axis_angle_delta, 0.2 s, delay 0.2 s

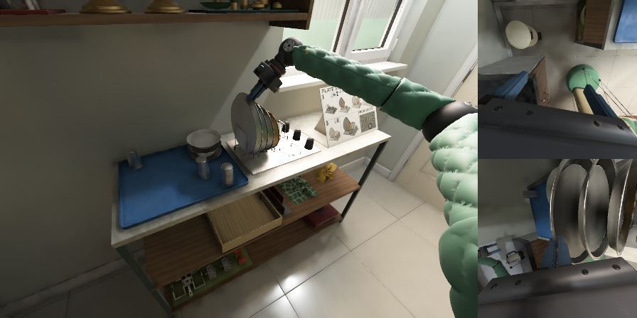R 842 -213 300, -5 68 -73, 28 -69 -66, 5. L 443 529 310, 0 0 -100, 0 -100 0, 110. Base. Camera 145 -16 571, 77 -17 -62, -21 -98 0

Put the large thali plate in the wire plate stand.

right position: 0.1 0.1 -0.3; rotation: 0.77 -0.61 0.20 0.2; gripper: 0.0
left position: 0.0 0.0 0.0
base: 0.0 0.0 0.0
